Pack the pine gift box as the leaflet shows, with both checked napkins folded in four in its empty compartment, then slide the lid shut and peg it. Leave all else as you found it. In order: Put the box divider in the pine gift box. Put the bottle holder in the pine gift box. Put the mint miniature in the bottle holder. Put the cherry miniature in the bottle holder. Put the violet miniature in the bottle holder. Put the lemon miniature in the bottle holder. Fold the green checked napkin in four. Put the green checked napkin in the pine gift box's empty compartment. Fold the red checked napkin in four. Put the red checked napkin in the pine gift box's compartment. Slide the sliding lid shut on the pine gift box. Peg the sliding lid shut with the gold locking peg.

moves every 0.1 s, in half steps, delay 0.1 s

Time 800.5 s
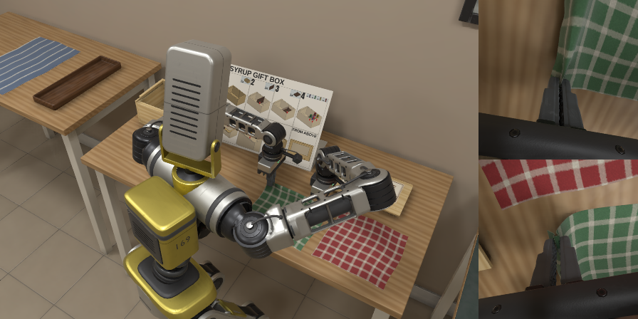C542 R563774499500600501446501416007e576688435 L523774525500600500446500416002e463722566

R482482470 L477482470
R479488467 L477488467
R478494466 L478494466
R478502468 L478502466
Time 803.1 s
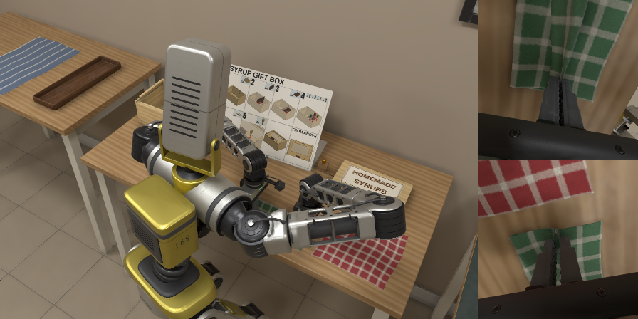C542 R549782476500600500446500416007e580694419 L508782502500600500446500416002e467728562

R495500491500498500518 L495500491500500500523
R492500489 L495500489
R493500487500502500513e500510486 L495498489500500500513
R495500489 L493498490
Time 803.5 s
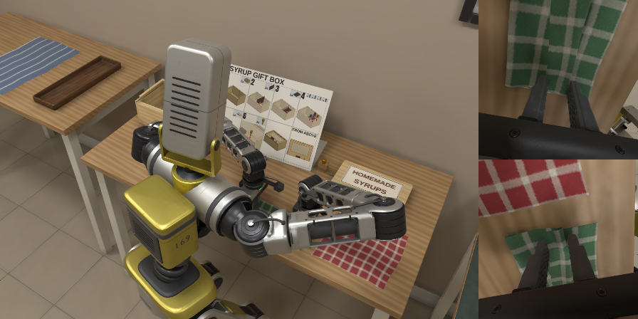C542 R548782474500600500446500416025e580694418 L507782500500600500446500416025e468729561

R493500490500500500512 L493498490500500500512
R493500490 L493500490
R493502490 L492502489
R496502493
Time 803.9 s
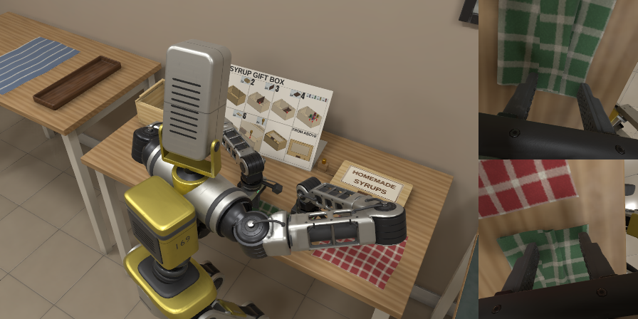C542 R546782472500600501446501416050e580696416 L506782498500600500446500416050e469730560

hold
R500500500
hold
hold
R500502500 L500504500
